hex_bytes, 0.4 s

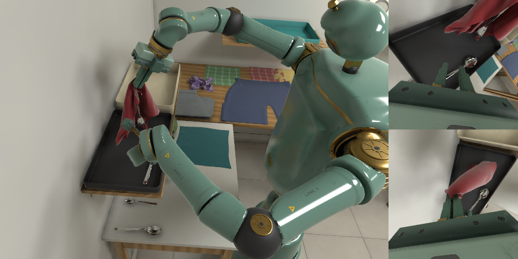R -149 466 708, -51 86 -10, 77 50 40, 3. L -124 614 556, -29 77 56, 77 -16 62, 26. Base. Camera 1028, 4 68 73, 100 -5 0

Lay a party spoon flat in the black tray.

7C57BB805800800800F838B17FC85569B8D6588C36800800800
